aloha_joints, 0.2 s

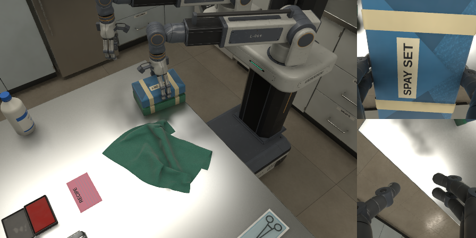R joints 8 101 162 0 -101 -57, 618 -247 1032, 0 0 -100, 65 76 0, 45, tips 0 -32 146, 12 30 147, -12 30 147. L joints -23 94 103 0 -94 105, 531 -37 958, 0 0 -100, -14 -99 0, 109, tips 0 65 146, 12 -61 148, -12 -61 148. Torso joints 655. Camera 963 734 1810, -36 -53 -77, -82 57 0
[-0.408, 1.644, 0.103, -0.004, -1.641, 1.835, 0.86, 0.000, 0.065, 0.146, 0.012, -0.061, 0.148, -0.012, -0.061, 0.148, 0.134, 1.766, 0.162, 0.001, -1.763, -1.001, 0.36, 0.000, -0.032, 0.146, 0.012, 0.030, 0.147, -0.012, 0.030, 0.147, 0.655]

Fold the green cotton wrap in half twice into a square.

[-0.407, 1.639, 0.103, -0.003, -1.635, 1.834, 0.74, 0.000, 0.052, 0.149, 0.012, -0.049, 0.149, -0.012, -0.046, 0.150, 0.134, 1.766, 0.162, 0.001, -1.763, -1.001, 0.36, 0.000, -0.031, 0.145, 0.012, 0.030, 0.147, -0.012, 0.030, 0.147, 0.655]
